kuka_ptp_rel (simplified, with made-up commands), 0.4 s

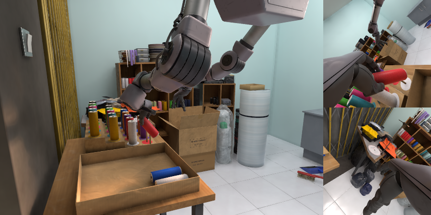R joints 27 -14 48 -22 -40 15, 624 -129 129, 0 0 -100, 100 0 0, 96, tips 15 -12 123, 26 105 124, 5 106 125, -16 106 122, -40 102 103. L joints -29 29 114 76 -32 -78, 359 269 174, 48 -14 -87, -53 74 -41, 31, tips 15 -24 124, 22 -69 125, 5 -71 125, -12 -43 56, -28 -40 51. Torso joints 678. Base. Camera -457 696 420, 82 -53 -20, -54 -84 -2

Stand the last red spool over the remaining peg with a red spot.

L: PTP_REL {A1 3.27, A2 -9.20, A3 3.63, A4 -16.18, A5 -6.35, A6 -7.29}
L: GRIP(15.9)
L: SET_index({index_x 0.0, index_y -1.2, index_z 0.3})
